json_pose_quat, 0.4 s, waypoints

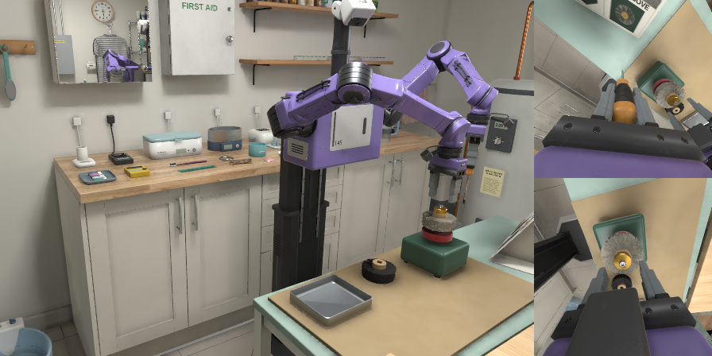R 454 71 245, 0 0 -100, 100 -2 0, 57. L 422 266 322, 0 0 -100, 48 -88 0, 30. Base. Camera 1137 -1088 657, -77 56 -29, 58 81 2
{"right": {"position": [0.454, 0.071, 0.245], "rotation": [0.001, -0.713, -0.701, 0.000], "gripper": 0.057}, "left": {"position": [0.422, 0.266, 0.322], "rotation": [0.000, -0.969, -0.249, 0.001], "gripper": 0.030}, "base": [0.000, 0.000, 0.000]}

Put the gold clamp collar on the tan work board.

{"right": {"position": [0.454, 0.072, 0.212], "gripper": 0.053}, "left": {"gripper": 0.021}}
